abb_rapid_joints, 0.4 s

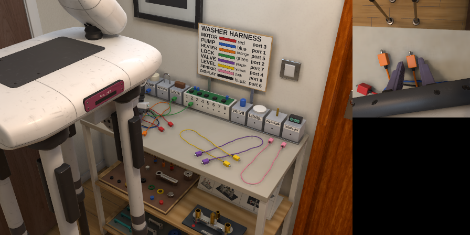R joints -89 90 102 115 81 95 138, 541 210 24, -33 -9 -94, -27 96 0, 30. Torso joints 679. Base. Camera -544 -790 965, 70 49 -52, 57 -82 -1
MoveAbsJ [-88.7,89.9,101.6,114.9,81.5,94.5,138.2], vmax, fine, tool0;
g_MoveTo 29.7;
Set_torso [679.5];
Set_base [0.0,0.0,0.0];

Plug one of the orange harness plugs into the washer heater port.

MoveAbsJ [-89.0,89.5,102.4,115.3,82.4,94.0,138.6], vmax, fine, tool0;
g_MoveTo 0.0;
Set_base [0.1,0.0,0.0];
